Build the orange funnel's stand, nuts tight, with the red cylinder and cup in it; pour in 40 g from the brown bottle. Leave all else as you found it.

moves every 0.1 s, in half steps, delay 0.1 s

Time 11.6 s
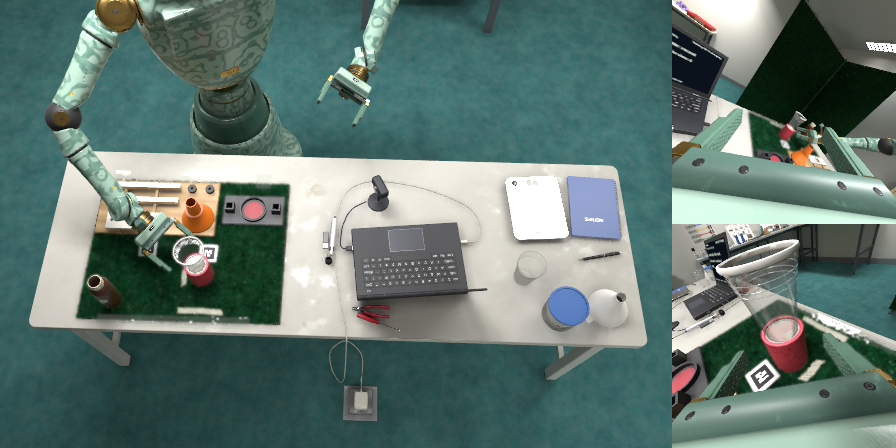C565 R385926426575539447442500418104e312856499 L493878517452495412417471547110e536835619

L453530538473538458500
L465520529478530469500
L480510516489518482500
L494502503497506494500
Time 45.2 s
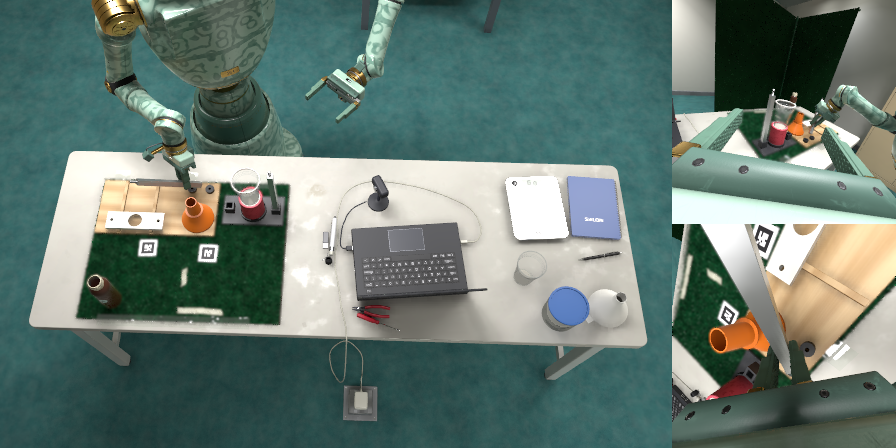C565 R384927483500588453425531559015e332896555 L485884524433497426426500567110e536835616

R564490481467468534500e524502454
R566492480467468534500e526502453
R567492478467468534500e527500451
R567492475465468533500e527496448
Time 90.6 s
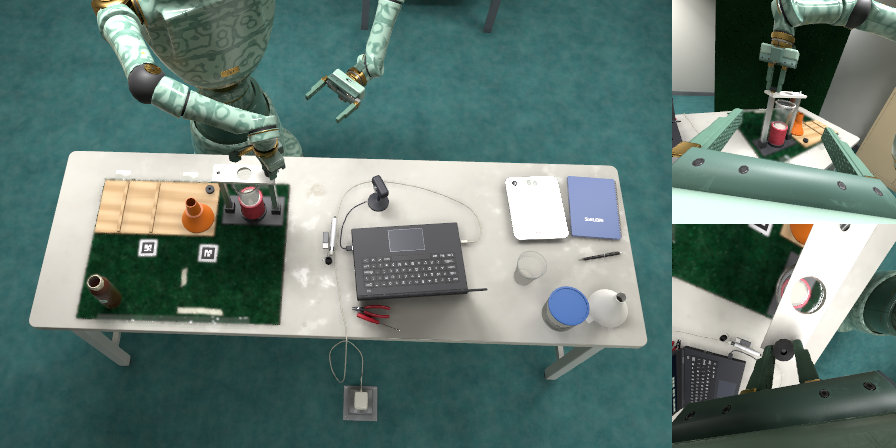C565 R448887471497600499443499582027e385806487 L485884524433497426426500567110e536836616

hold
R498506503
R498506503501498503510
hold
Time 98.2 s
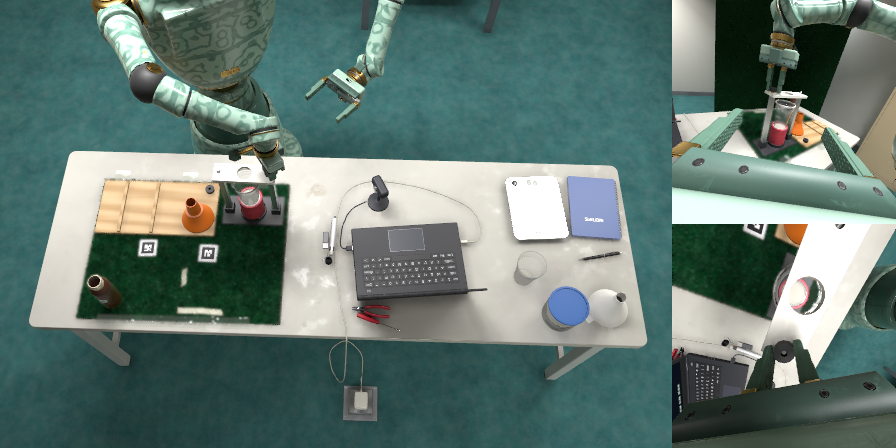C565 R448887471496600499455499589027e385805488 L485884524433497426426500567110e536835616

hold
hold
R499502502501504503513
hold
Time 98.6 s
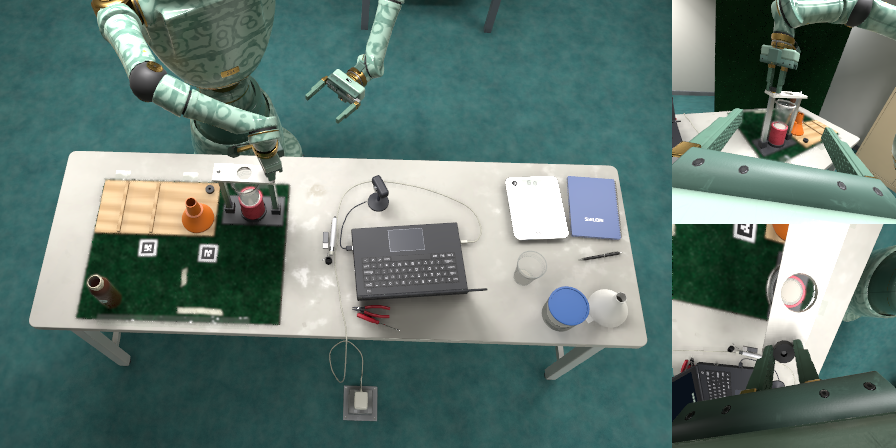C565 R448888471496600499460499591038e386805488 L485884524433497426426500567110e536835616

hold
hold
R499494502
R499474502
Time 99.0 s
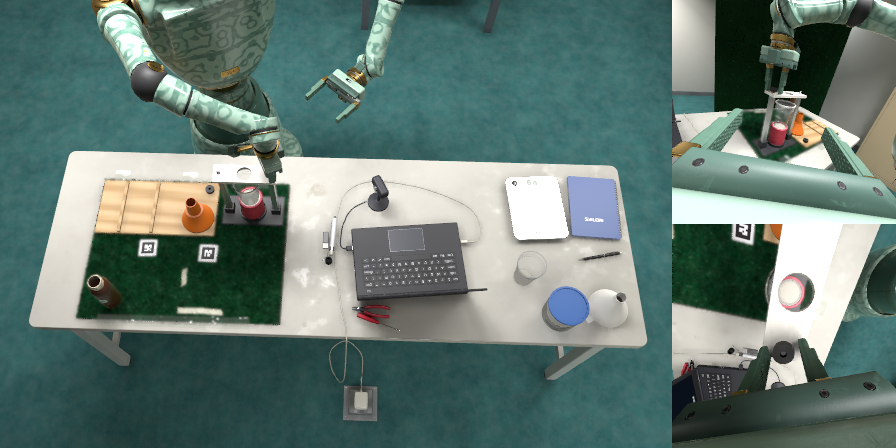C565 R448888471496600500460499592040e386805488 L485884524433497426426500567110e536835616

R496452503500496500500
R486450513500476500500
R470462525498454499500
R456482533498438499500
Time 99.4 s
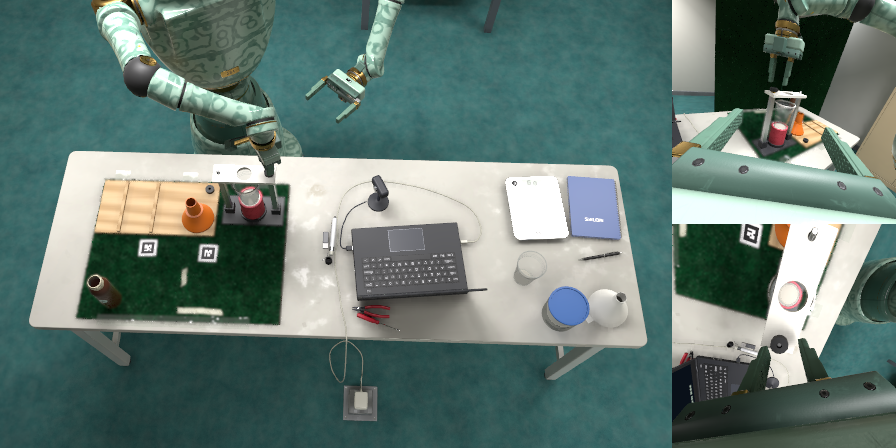C565 R445878474496600498445499583040e380798488 L485884524433497426426500567110e536835616

R448502540497430501503
R443516541497426501500
R440524542500424500500
R435534542502424501500
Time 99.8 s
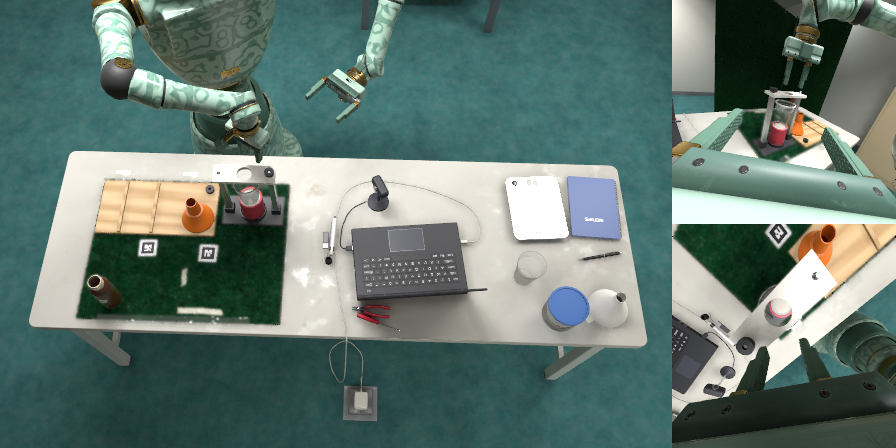C565 R435880481497600495412500548043e371797484 L485884524433497426426500567110e536835616

R432542540502426501500
R432550535502426501500
R434556532501426503500
R437560527501426503500
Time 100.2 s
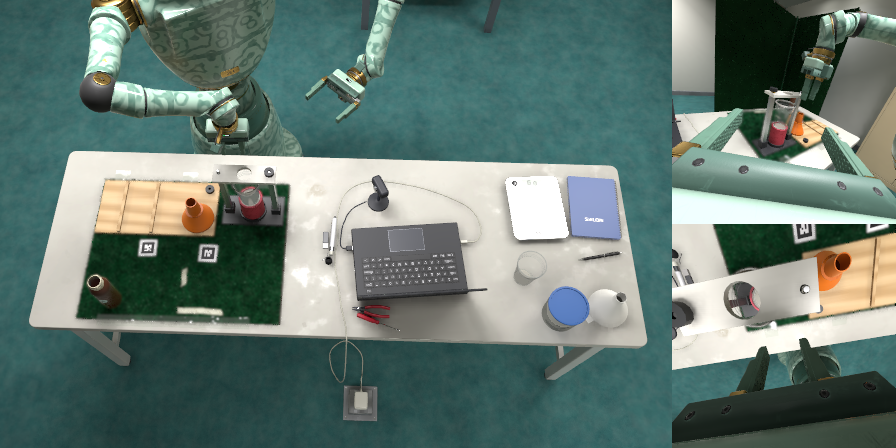C565 R418892491499600495401498485043e355807479 L485884524433497426426500567110e536835616

R439564523501426503500
R443566516502426501500
R448568510500426500500
R454568504500426500500
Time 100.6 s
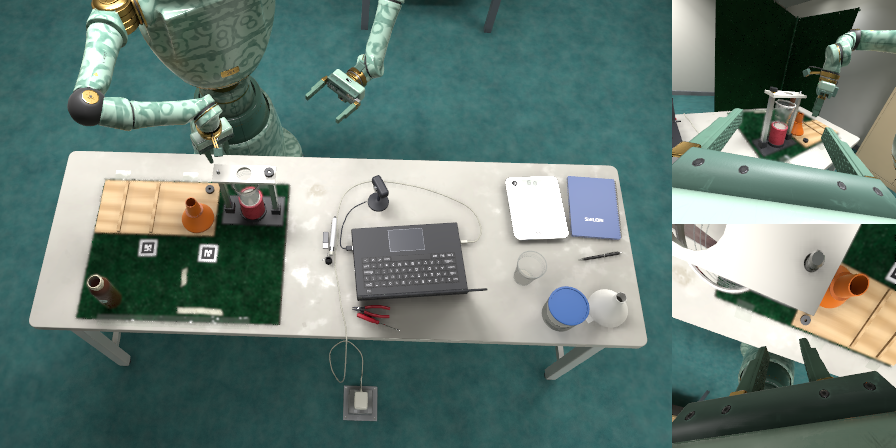C565 R406907494500600496425497434043e344819479 L485884524433497426426500567110e536835616

R460568498502426501500e470542504
R465566492500426500500
R471564486500424500500
R478562483502424501500
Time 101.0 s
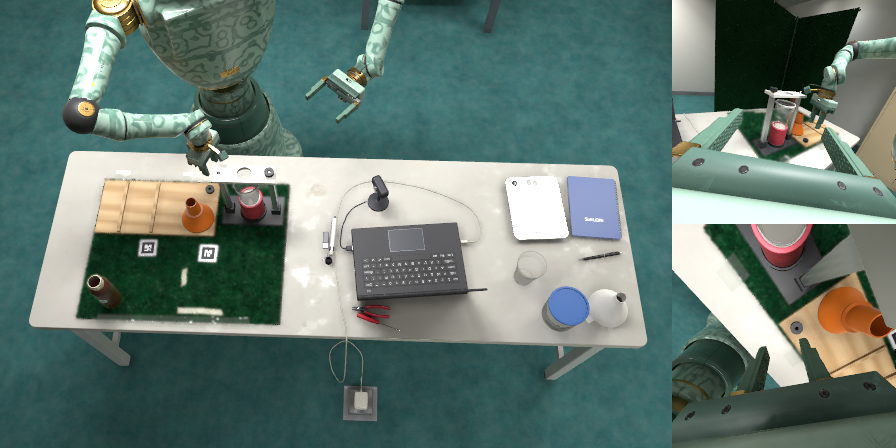C565 R398922493500600498474498404043e338829480 L485884524433497426426500567110e536836616

R481558480502428501500
R487548481500440500500
R493534484500454500500
R495518493500474500500
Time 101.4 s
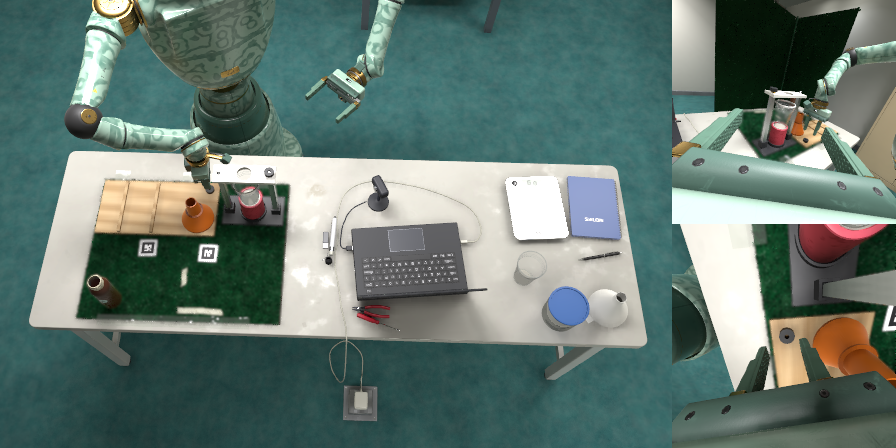C565 R395933489499600500520500402043e338835481 L485884524433497426426500567110e536836616

hold
hold
hold
hold
R500514500
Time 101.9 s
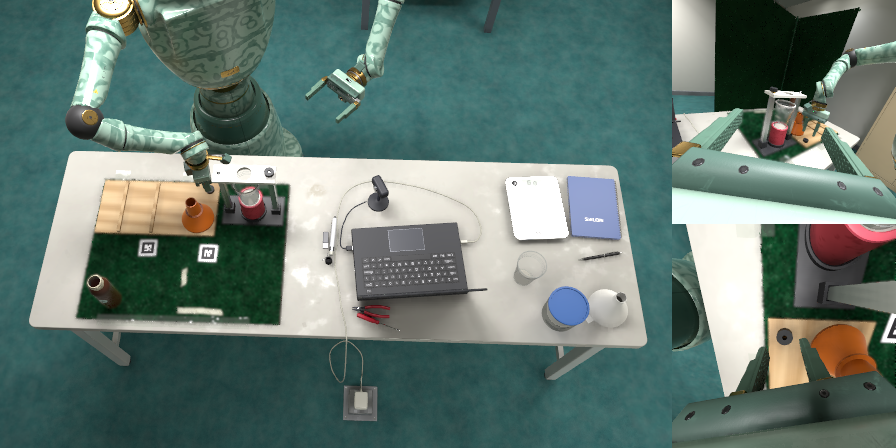C565 R394934489500600500523500403043e337835481 L485884524433497426426500567110e536836616

R500530500
R497544501
R497550501
R498542499
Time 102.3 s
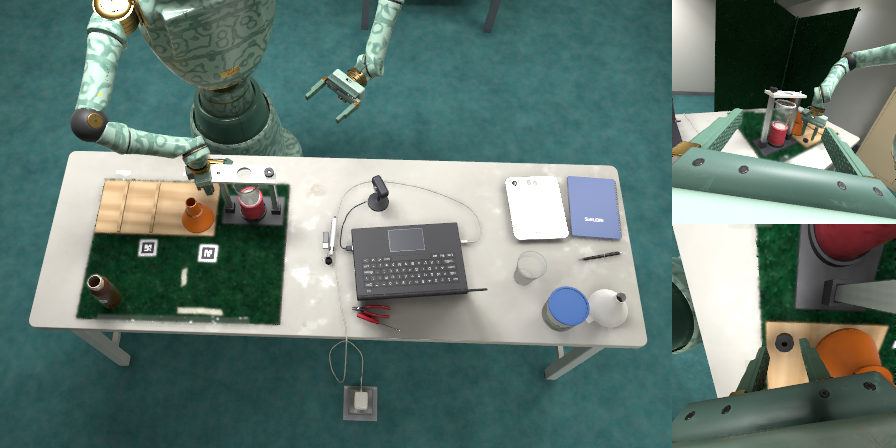C565 R394943489499600500523500403043e340841482 L485884524433497426426500567110e536836616

R500526500
R500512500
R499504502
hold
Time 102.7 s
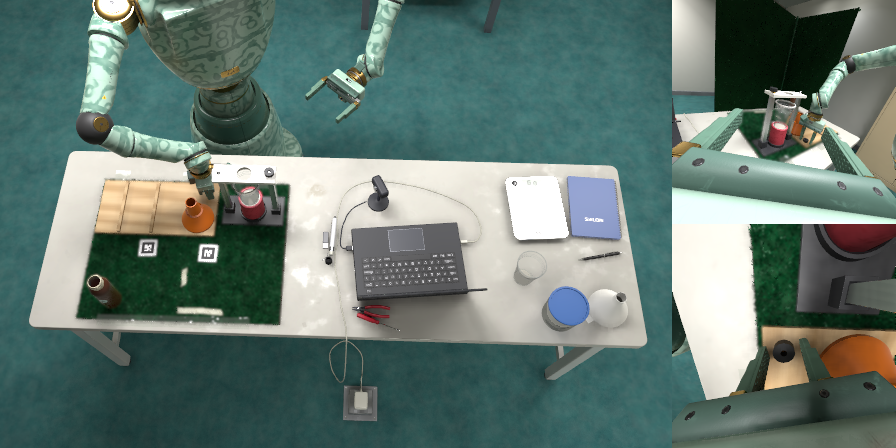C565 R394947489499600500523500403043e341844483 L485884524433497426426500567110e536836616

R499500502501500498460
R500498500501500498460
R500498500500500500474
hold
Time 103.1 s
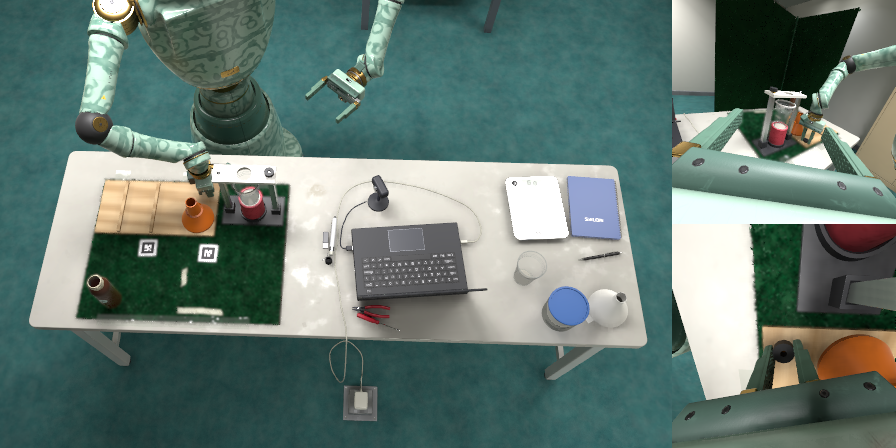C565 R394946489500600500523500403026e340844483 L485884524433497426426500567110e536836616

hold
hold
R500478500
R497454501500498500500e491464492
R488430498500484500500
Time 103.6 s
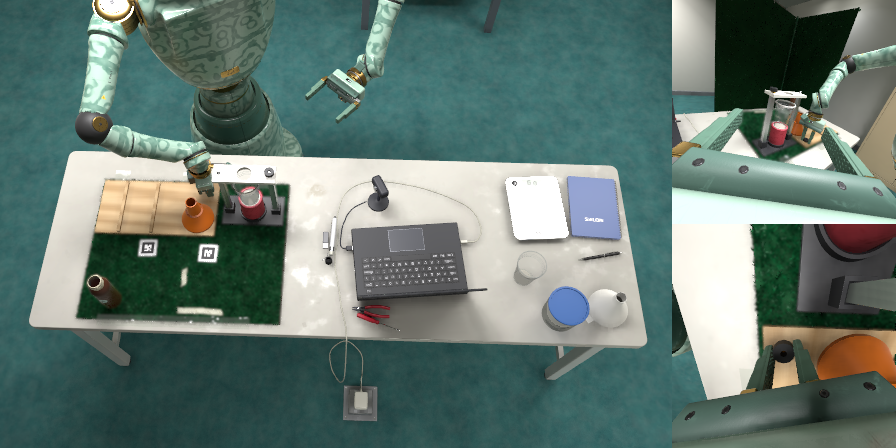C565 R394943489500600500523500403026e339840482 L485884524433497426426500567110e536835616

R476412493500466500500
R468406491500448500500
R466408490499436502500
R472412489499428502500
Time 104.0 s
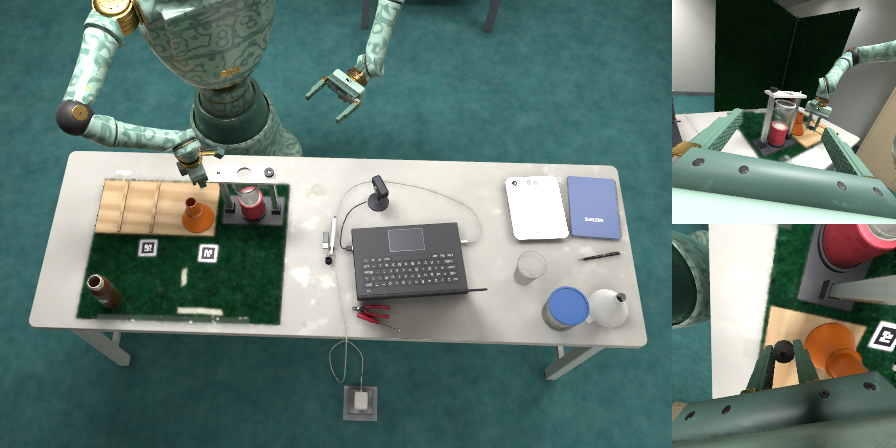C565 R389924487501600500551500414026e328826482 L485884524433497426426500567110e536835616

R480416487499424502500
R488422484498424499500
R495432484500424500500
R503438483499422502500
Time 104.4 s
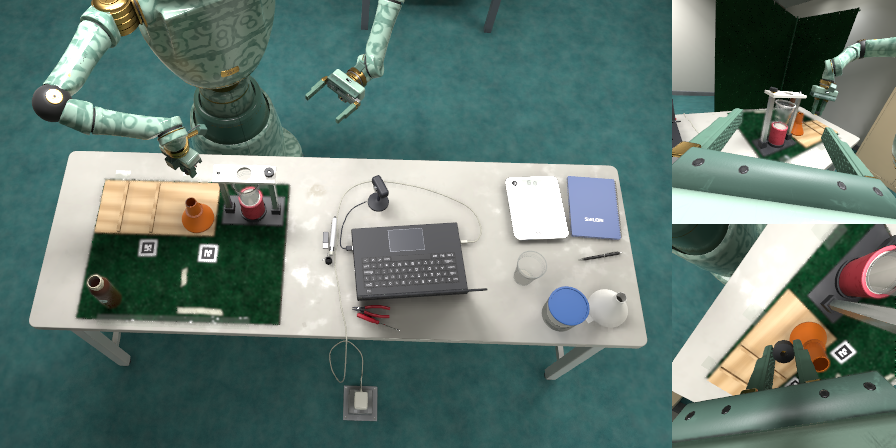C565 R385907484501600500589499454026e321817484 L485884524433497426426500567110e536835616

R512442484497424501500
R516448484498424499500e504476500
R519454483500424500500e508478498
R525460484500424500500e519486495
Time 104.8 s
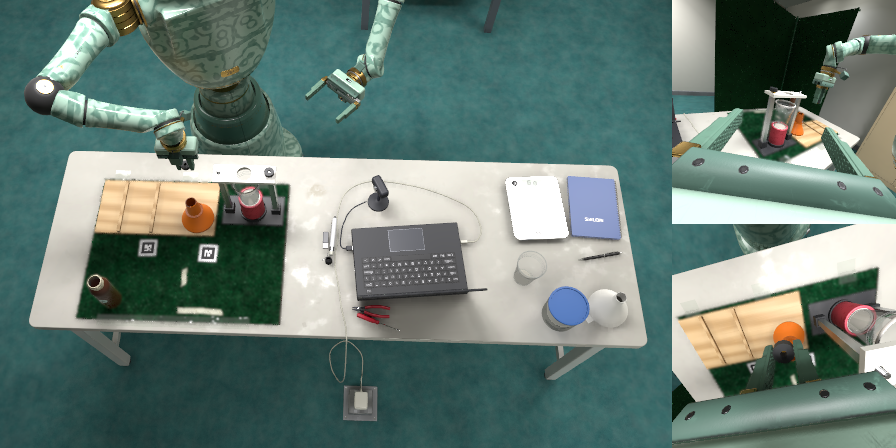C565 R388894481500600500599500512026e321812484 L485884524433497426426500567110e536835616

R529464484500424500500
R534468485498424499500
R537472487498426499500
R540478486498424499500
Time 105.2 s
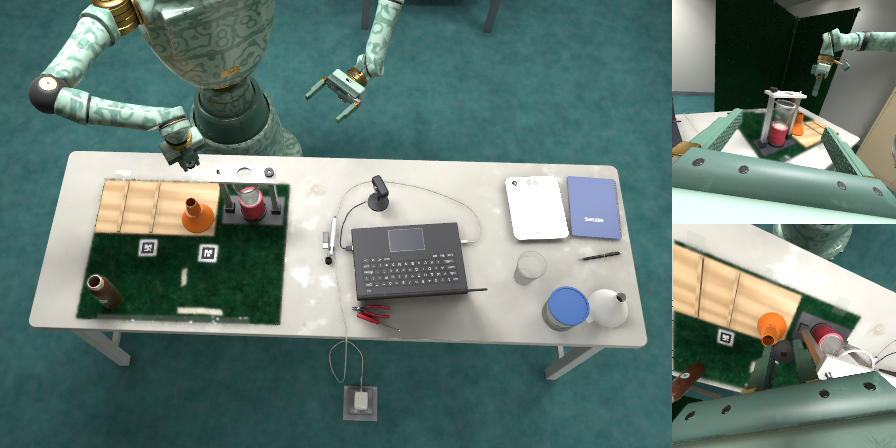C565 R395887477500600500577500564026e327811483 L485884524433497426426500567110e536835616

R545482486498424499500
R549486486498424499500
R551490487498428499500e550506489
R543496490499440497500e539508492
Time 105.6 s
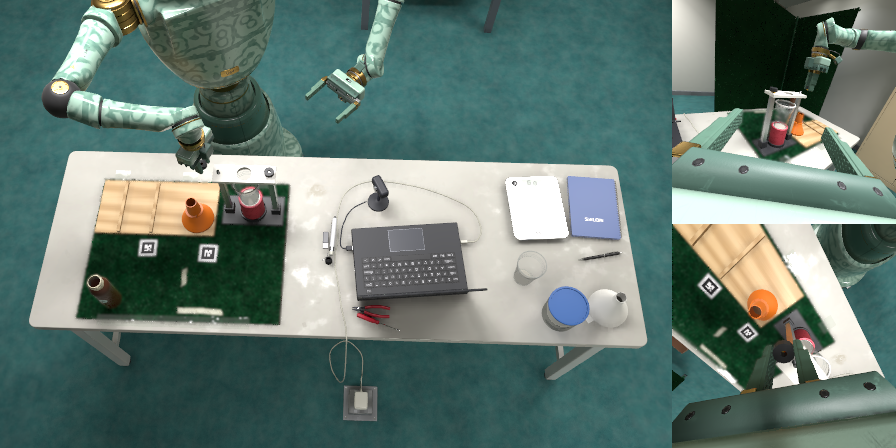C565 R405883474499600500529500596026e337812480 L485884524433497426426500567110e536835616

R533496494501454498500e528508495
R518498496500476500500
R504500500498492499500
hold
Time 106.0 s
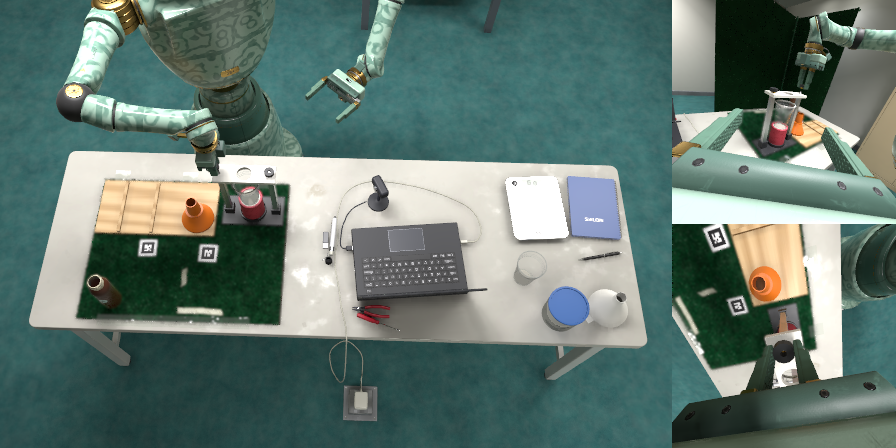C565 R411883472500600500501500600026e341813479 L485884524433497426426500567110e536835616

hold
R504508500500500504500
R509514500499500506500
R506510501
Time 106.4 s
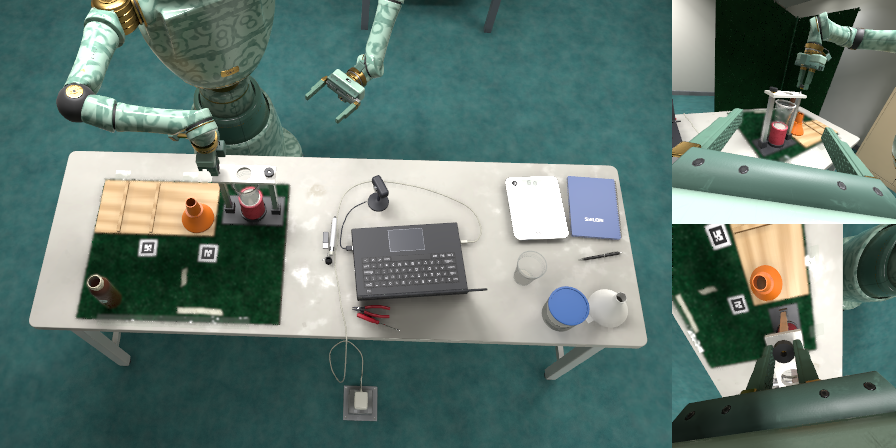C565 R412884472498600500500500600026e343814479 L485884524433497426426500567110e536835616

hold
hold
hold
R500500500
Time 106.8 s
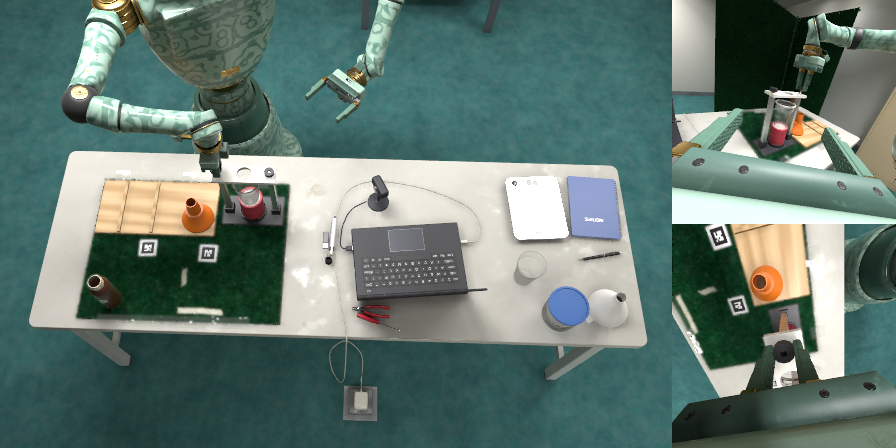C565 R412885472497600499501501600026e343814479 L485884524433497426426500567110e536835616

R499502502500502500500
R497502501500510500500
R497504501500516500500
R500504500500522500500
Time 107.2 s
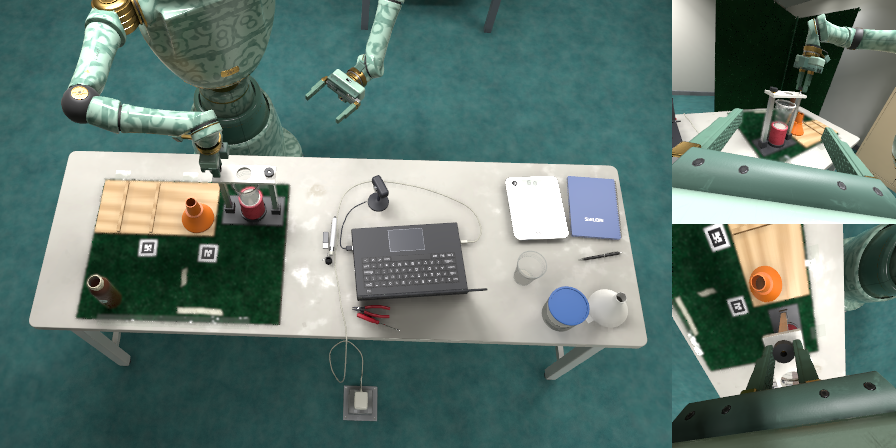C565 R412885472497600499506501600026e343814479 L485884524433497426426500567110e536835616

R500504500500524500500
R499504502500522500500
R499506502497518501500
R500506500497510501500
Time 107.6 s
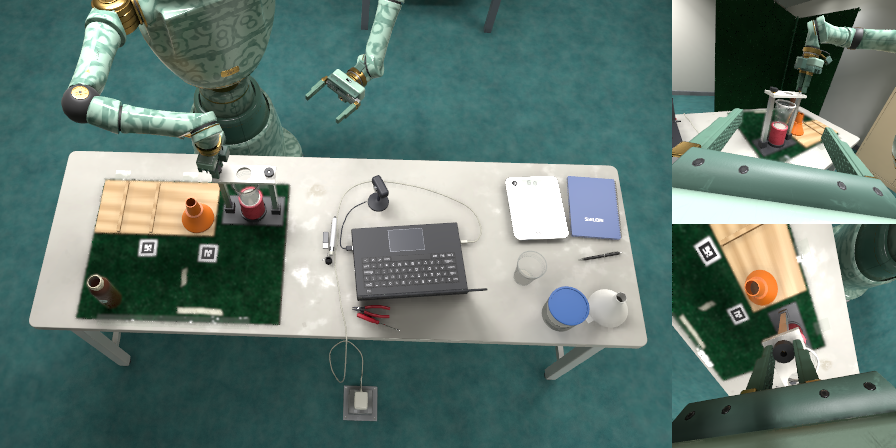C565 R412887472497600500522501597026e344814479 L485884524433497426426500567110e536835616

R500504500500504500500
hold
hold
R499502502500548500500
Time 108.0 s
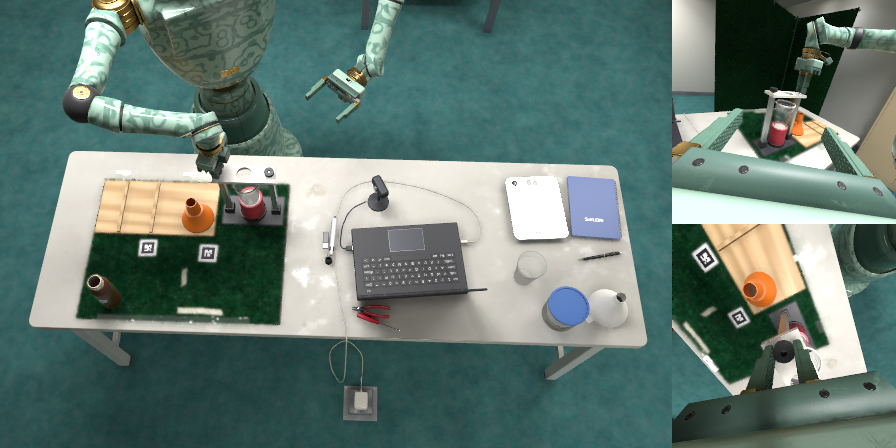C565 R412887472497600499526502597026e344814479 L485884524433497426426500567110e536835616

R499502502498598499500e506478501
R499502502498616499500
R500502500498618499500e510470503
R500504500498618499500
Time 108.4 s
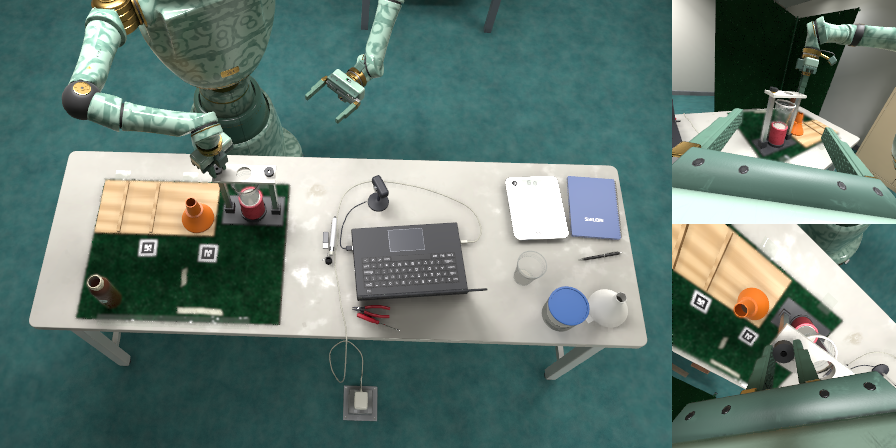C565 R412887472497600499575503566026e345810479 L485884524433497426426500567110e536836616

R500504500497618501500
R497504501497618501500e515466506
R498504499497618501500
R498504499497618501500
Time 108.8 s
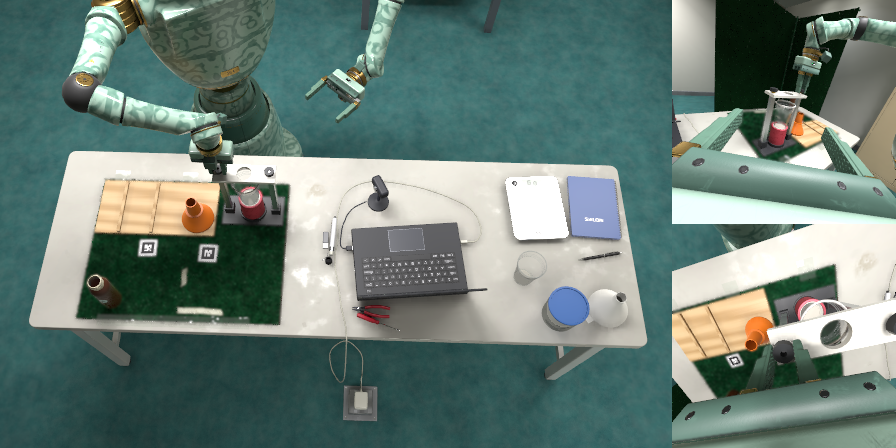C565 R412887472498600499596502472026e349801481 L485883524433497426426500567110e536835616

R498504499499618502500e511484504
R497504501499618502500e503502499
R497504501498618503500e501506498
R497504501498618503500e507502499
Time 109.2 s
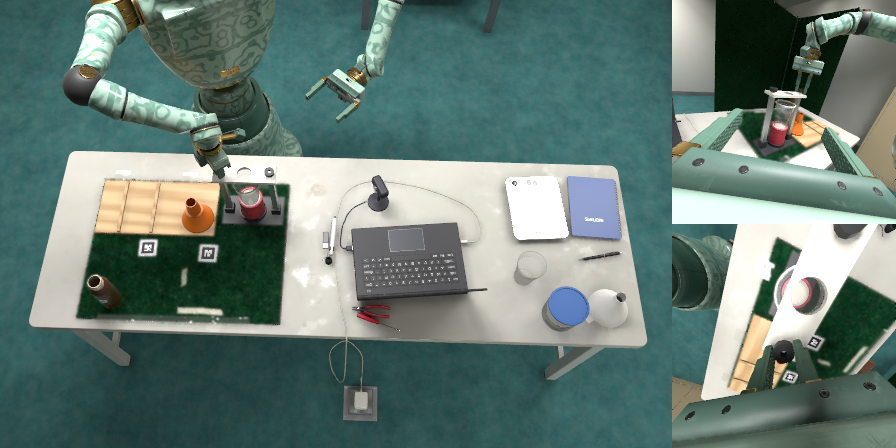C565 R412887472498600499537500407026e349800481 L485884524433497426426500567110e536835616

R499504502499616502500e503502499
R499504502499618502500e506496501
R500504500499618502500e503502499
R498504499499616502500e501506498
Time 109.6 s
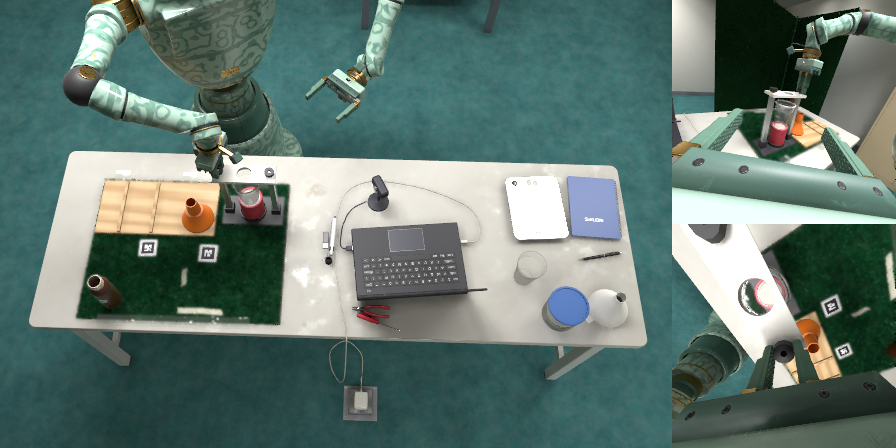C565 R412887472498600499461498408026e350799481 L485884524433497426426500567110e536835616

R497504501497618501500e500500500
R497504501497618501500e503502499
R498504499499616502500e501506498
R498504499499616502500e506496501
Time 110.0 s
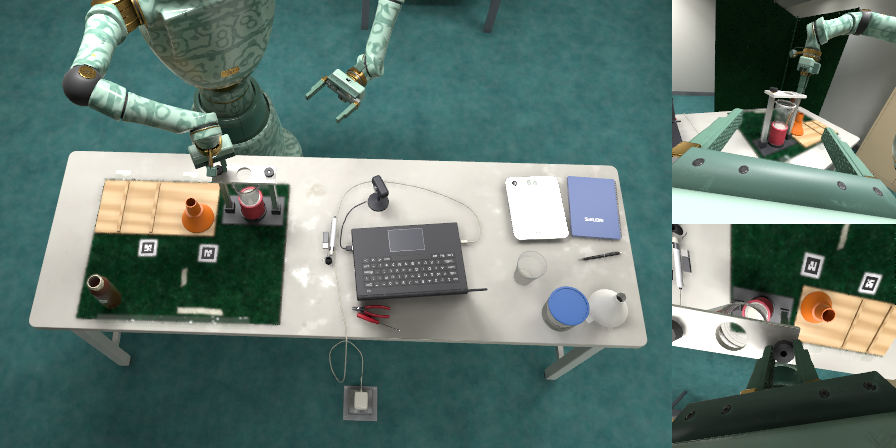C565 R412887472498600499401498484026e349800481 L485884524433497426426500567110e536835616

R497504501498618503500e504498500
R497504501498618503500
R497504501499610502500
R497504501499568502500
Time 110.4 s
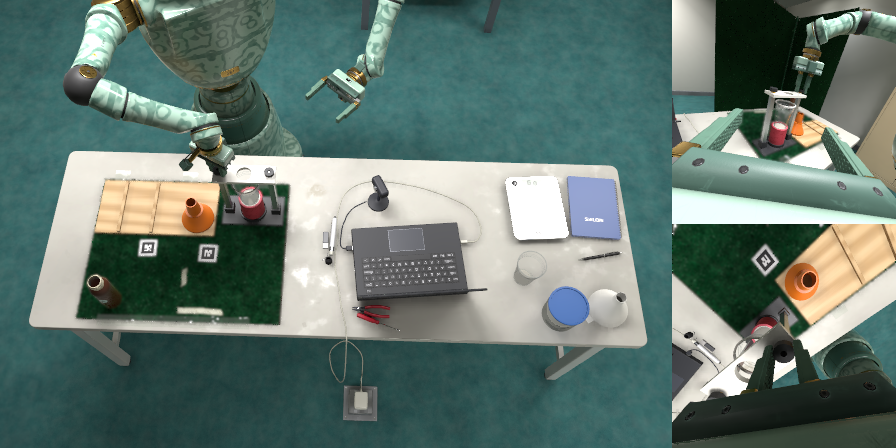C565 R412887472498600499419499558026e350798481 L485884524433497426426500567110e536835616

R497504501501524503500
hold
hold
R496504503501498503510
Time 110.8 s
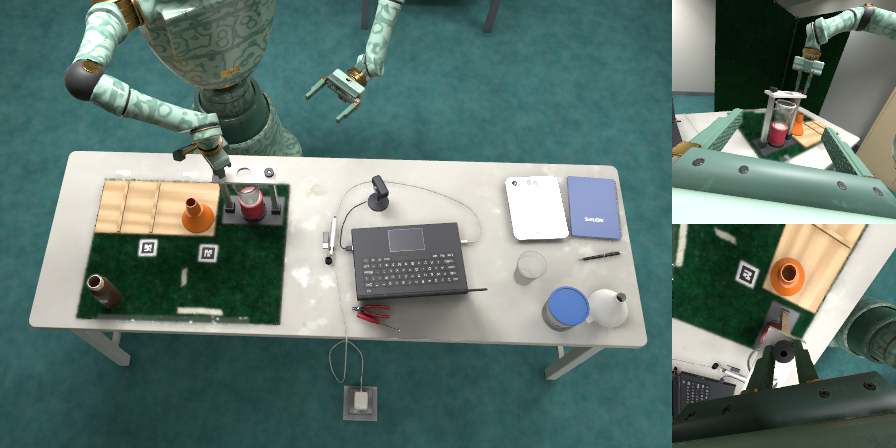C565 R412887472498600499441500581026e352796482 L485884524433497426426500567110e536835616

hold
hold
hold
R500498500500492500500
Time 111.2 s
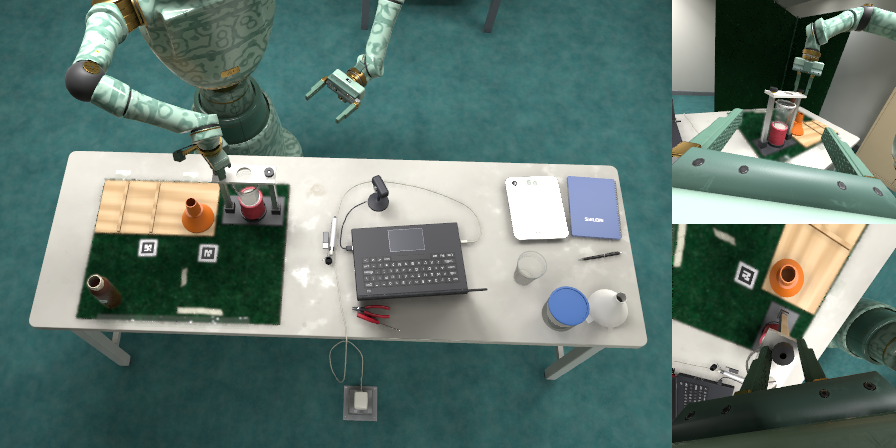C565 R412888472497600499440499580036e352796482 L485884524433497426426500567110e536835616

R500498500500450500500
R500498500501406498500
R499500502503386499500
R500500500502382501500
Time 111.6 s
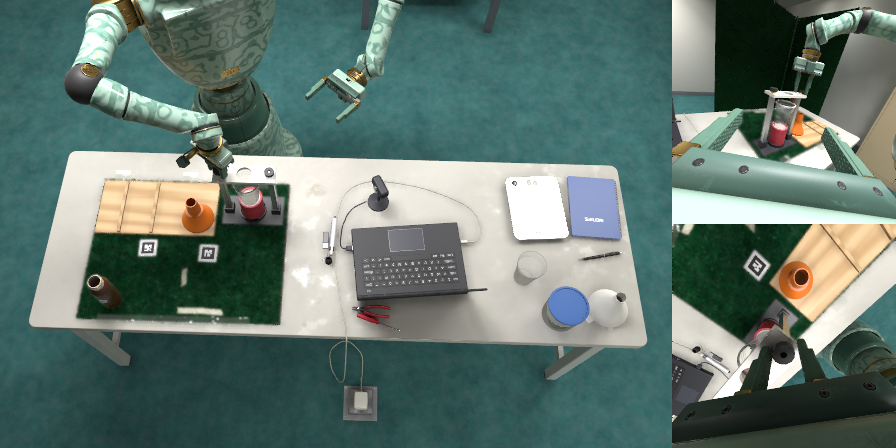C565 R412888472498600499410498543036e349801481 L485884524433497426426500567110e536835616

R500498500500384500500
R500498500503384499500
R498498499503382499500
R498498499501384498500
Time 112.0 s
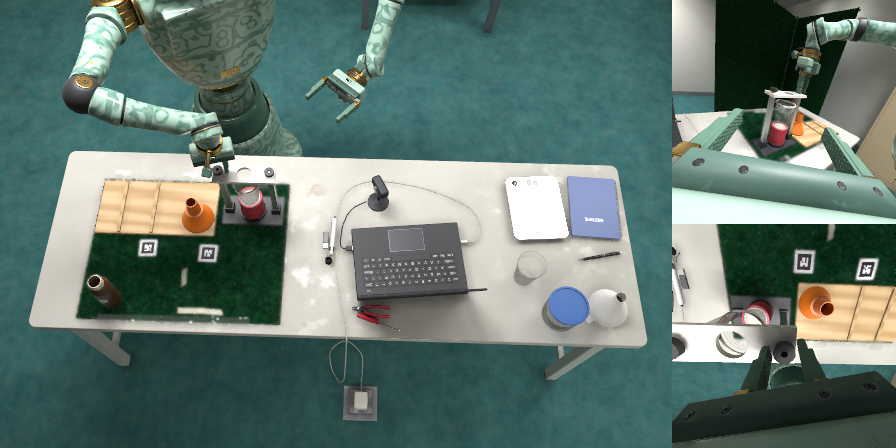C565 R412888472497600500410497456036e346808479 L485884524433497426426500567110e536835616

R499498502500384500500
R499500502500382500500
R500500500502382501500
R500498500502382501500
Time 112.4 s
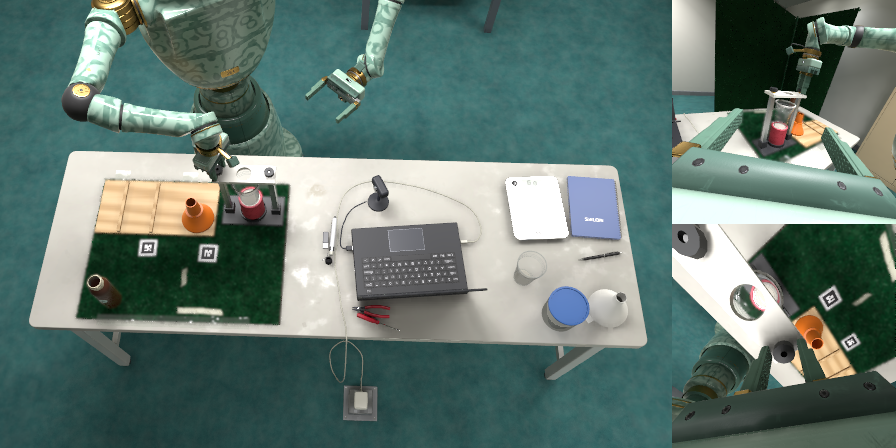C565 R412887472497600499478499402036e344815479 L485884524433497426426500567110e536835616

R500498500500384500500e496520500
R500498500501384498500
R499498502503382499500
R499500502502382501500
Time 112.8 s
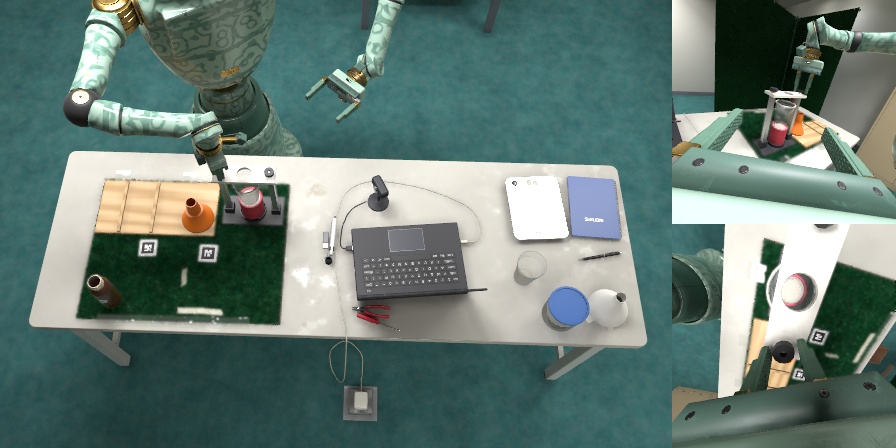C565 R412887472497600499553501415036e343818479 L485884524433497426426500567110e536835616

R500500500500384500500
R500498500501384498500
R500498500501382498500
R500498500500382500500
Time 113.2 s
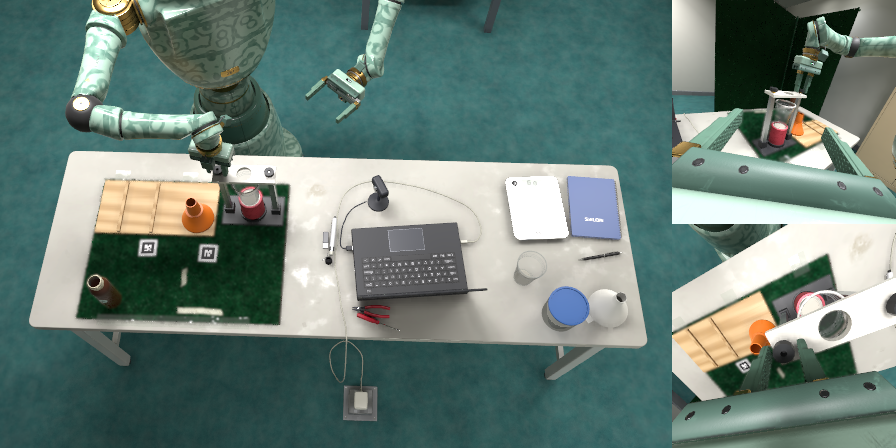C565 R412887472497600500600503500036e342826479 L485884524433497426426500567110e536835616

R499500502500384500500
R499500502500384500500
R498498499500382500500
R500498500502390501464
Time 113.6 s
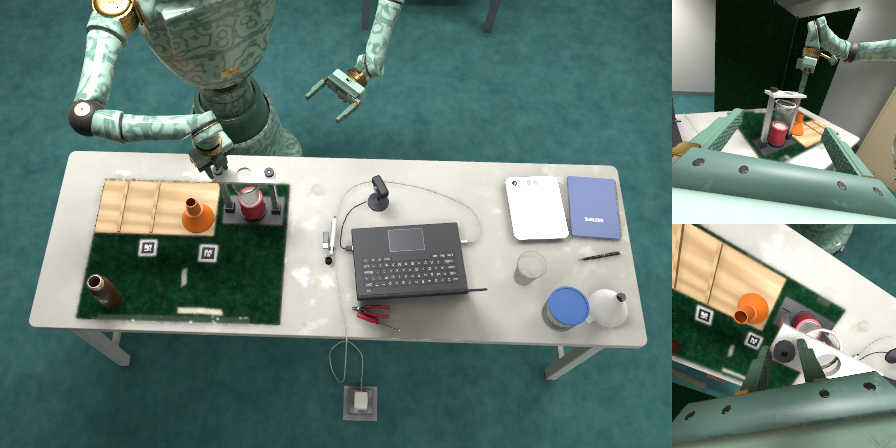C565 R412887472497600499562503578036e342831480 L485884524433497426426500567110e536835616

R500500500502432501500
hold
hold
hold
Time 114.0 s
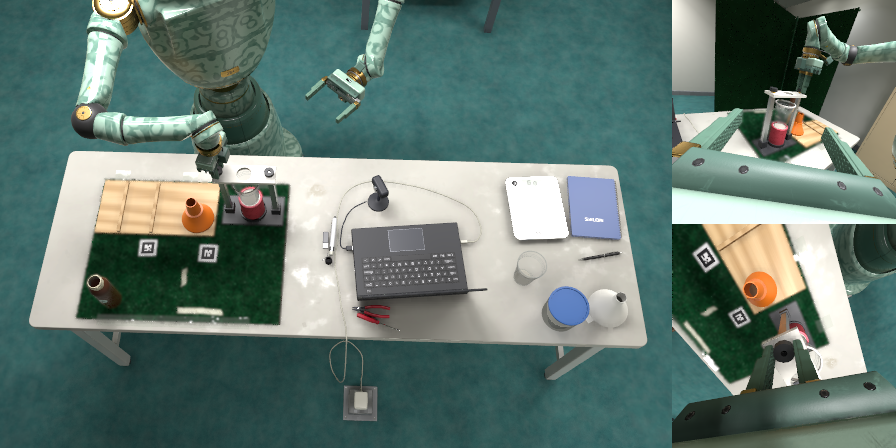C565 R412887472497600499525502597026e342833480 L485884524433497426426500567110e536835616

R499500502500500500500
hold
hold
hold
R500500500500550500500
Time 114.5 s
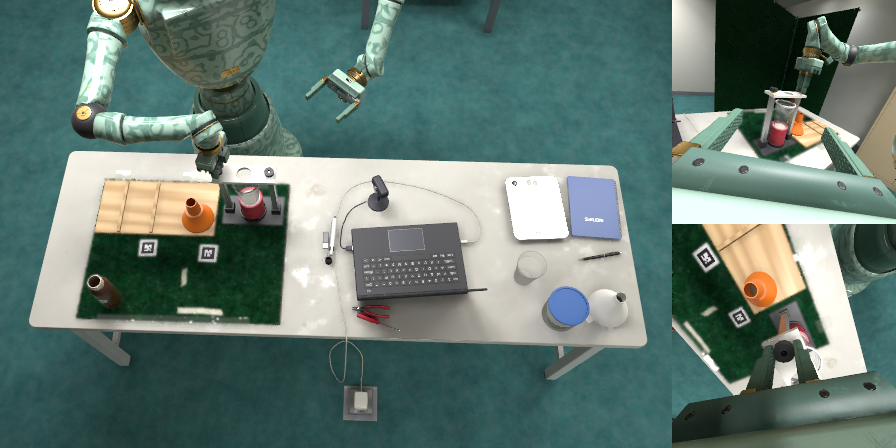C565 R412887472497600499525502597026e342833480 L485884524433497426426500567110e536835616

R500500500498600499500
R499500502498616499500
R500500500498616499500
R500500500498616499500
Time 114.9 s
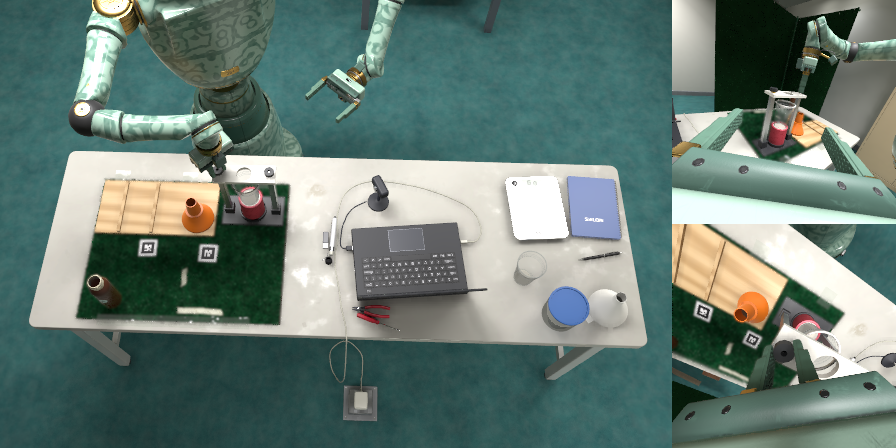C565 R412887472497600500588503548026e342828479 L485884524433497426426500567110e536835616

R500500500497618501500
R500500500497618501500
R500500500497616501500
R500500500497616501500e505468498
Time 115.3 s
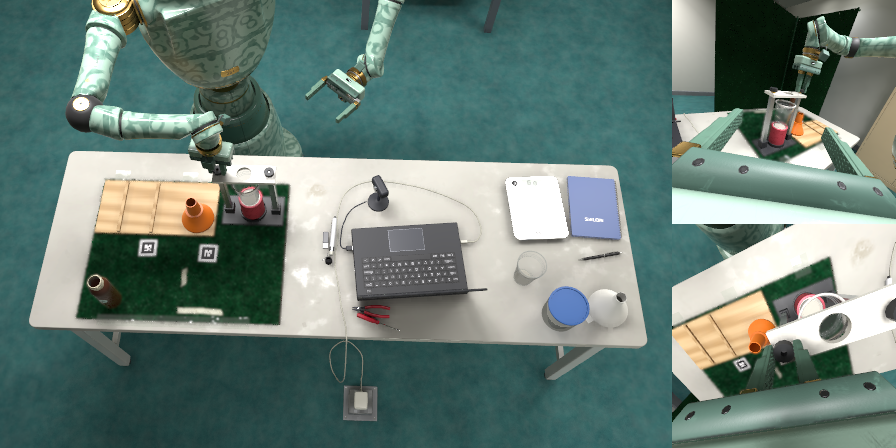C565 R412887472497600500596503471026e342824479 L485884524433497426426500567110e536835616

R498500499497618501500
R498500499497618501500
R499500502497618501500
R499502502497618501500
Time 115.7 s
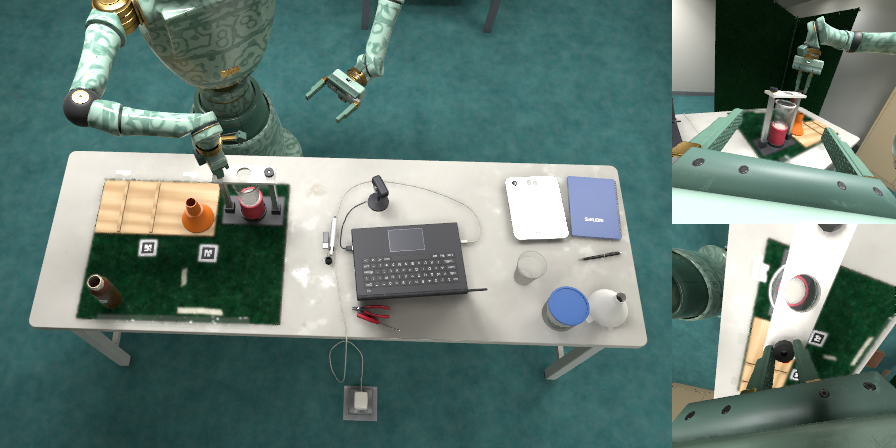C565 R412887472497600500537501407026e343818479 L485884524433497426426500567110e536835616

R500502500497616501500
R498502499499616502500
R498502499497618501500
R498502499497618501500
